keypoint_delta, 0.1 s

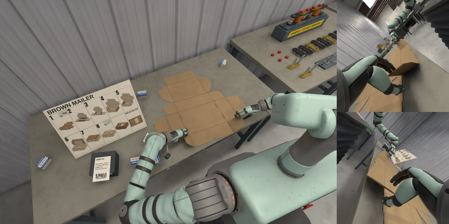R 404 842 525, -38 92 -3, -92 -38 -8, 44, tips 13 11 104, 18 67 105, 4 67 105. L 57 842 400, 31 93 22, -76 38 -53, 44, tips 13 -11 104, 18 -67 105, 4 -67 105. Base. Camera 896, -1 83 56, 100 2 0

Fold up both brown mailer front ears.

R497513499497499499505503500t500500500i500500500m500500500 L502513499496502497503499502t500501500i500500500m500500500 B500500500
